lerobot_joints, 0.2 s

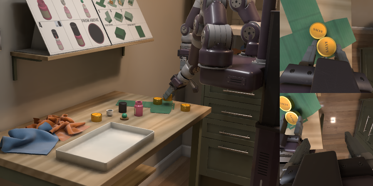R joints 7 32 21 99 1 28 -24, 448 -238 166, 0 1 -100, 28 -96 0, 94. L joints -49 36 79 32 -77 28 118, 460 -107 52, 60 2 -80, 2 -100 -1, 48. Torso joints 805. Base. Camera -616 1535 560, 59 -77 -25, -79 -62 3
{"right_j1.pos": 7.3, "right_j2.pos": 31.6, "right_j3.pos": 20.7, "right_j4.pos": 99.4, "right_j5.pos": 0.6, "right_j6.pos": 28.0, "right_j7.pos": -23.9, "right_grip.pos": 100, "left_j1.pos": -48.5, "left_j2.pos": 35.6, "left_j3.pos": 79.2, "left_j4.pos": 32.4, "left_j5.pos": -77.1, "left_j6.pos": 28.3, "left_j7.pos": 118.4, "left_grip.pos": 51, "t1.pos": 804.9, "forward.pos": 0.0, "left.pos": 0.0, "turn_left.pos": 0.0}

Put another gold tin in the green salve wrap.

{"right_j1.pos": 7.3, "right_j2.pos": 31.6, "right_j3.pos": 20.7, "right_j4.pos": 99.4, "right_j5.pos": 0.6, "right_j6.pos": 28.0, "right_j7.pos": -23.9, "right_grip.pos": 100, "left_j1.pos": -48.4, "left_j2.pos": 38.8, "left_j3.pos": 79.4, "left_j4.pos": 29.4, "left_j5.pos": -78.7, "left_j6.pos": 28.0, "left_j7.pos": 120.0, "left_grip.pos": 41, "t1.pos": 805.0, "forward.pos": 0.1, "left.pos": -0.1, "turn_left.pos": 0.0}
